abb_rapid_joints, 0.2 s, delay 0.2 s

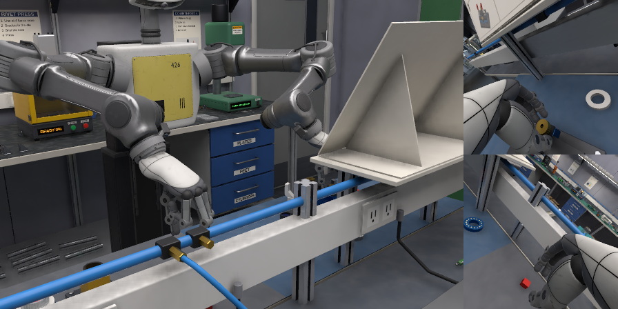R joints 84 66 -91 84 88 -39 21, 792 -355 140, 0 0 -100, 95 32 0, 32, tips 15 26 134, 26 75 136, 7 75 136, -11 43 71. L joints 87 41 -94 98 61 -91 131, 714 147 86, 0 -2 -100, -62 -78 1, 29, tips 15 -28 134, 26 -73 135, 7 -73 135, -11 -43 71. Torso joints 708. Camera 1452 -762 501, -76 59 -27, 62 79 -2
T_ROB_R: MoveAbsJ [84.2,66.0,-91.2,83.6,88.5,-38.8,20.8], vmax, fine, tool0;
T_ROB_R: g_MoveTo 32.3;
T_ROB_R: Set_thumb [14.6,26.3,134.3];
T_ROB_R: Set_index [25.9,74.7,135.5];
T_ROB_R: Set_middle [7.0,75.0,135.5];
T_ROB_R: Set_ring [-10.5,43.3,71.0];
T_ROB_L: MoveAbsJ [86.8,41.0,-93.7,98.5,61.5,-91.1,130.9], vmax, fine, tool0;
T_ROB_L: g_MoveTo 29.2;
T_ROB_L: Set_thumb [14.8,-27.8,134.5];
T_ROB_L: Set_index [26.2,-73.4,135.3];
T_ROB_L: Set_middle [6.6,-73.0,135.4];
T_ROB_L: Set_ring [-10.5,-43.3,71.0];
Set_torso [708.0];

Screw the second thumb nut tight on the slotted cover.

T_ROB_R: MoveAbsJ [84.5,66.2,-91.1,83.7,88.6,-39.1,20.8], vmax, fine, tool0;
T_ROB_R: g_MoveTo 32.8;
T_ROB_R: Set_thumb [14.8,26.4,134.3];
T_ROB_R: Set_middle [7.0,74.9,135.5];
T_ROB_R: Set_ring [-10.5,43.3,71.1];
T_ROB_L: MoveAbsJ [87.6,36.2,-92.0,91.5,69.5,-99.8,141.9], vmax, fine, tool0;
T_ROB_L: g_MoveTo 28.9;
T_ROB_L: Set_thumb [14.3,-27.4,134.4];
T_ROB_L: Set_index [26.2,-73.3,135.3];
T_ROB_L: Set_ring [-10.5,-43.3,71.1];
Set_torso [705.3];
